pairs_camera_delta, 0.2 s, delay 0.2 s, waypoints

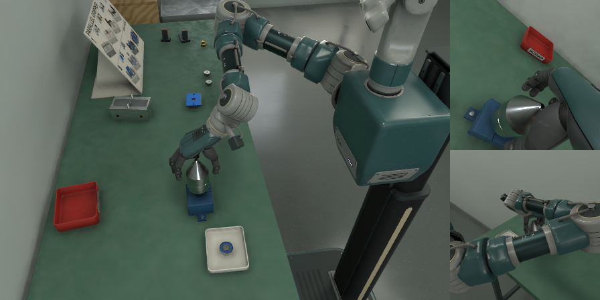R -71 57 941, 1 72 69, -99 9 -9, 79, tips 15 0 124, 24 95 125, 6 94 125, -10 40 66, -21 39 60. Base. Camera 821, -1 -72 -69

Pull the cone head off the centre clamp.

position x=+0 y=+3 z=+3 rotation rx=+0.0 ry=+0.1 rz=-0.1 grip=-1 thumb thumb_x=+0 thumb_y=+0 thumb_z=+0 index index_x=+0 index_y=+0 index_z=+0 middle middle_x=+0 middle_y=+0 middle_z=+0 ring ring_x=+0 ring_y=+0 ring_z=+1 little little_x=+0 little_y=-1 little_z=+1 | base forward=+0 left=+0 turn_left=+0.0
